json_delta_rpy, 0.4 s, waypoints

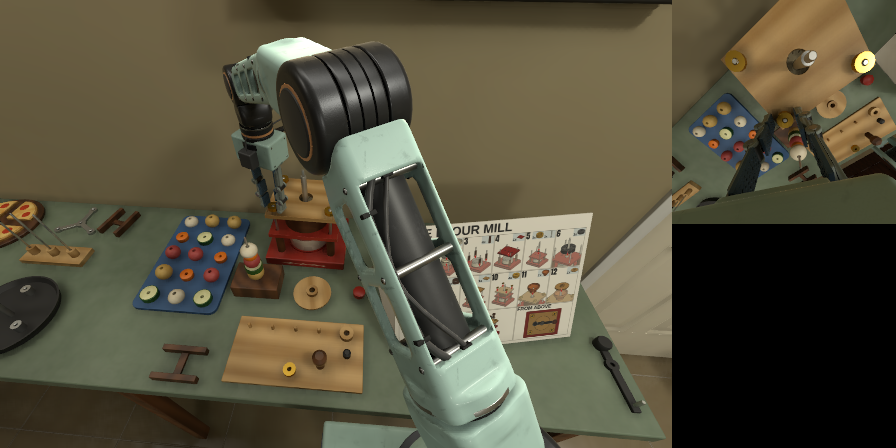R 541 333 213, 1 -1 -100, -42 -91 0, 36. Base. Head 4 46. Camera 0 141 706, 69 5 -72, 7 -100 0

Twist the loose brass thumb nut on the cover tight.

{"arm": {"position": {"x": 0.5, "y": 1.5, "z": -0.5}, "rotation": {"roll": -0.2, "pitch": 0.4, "yaw": 50.7}}}
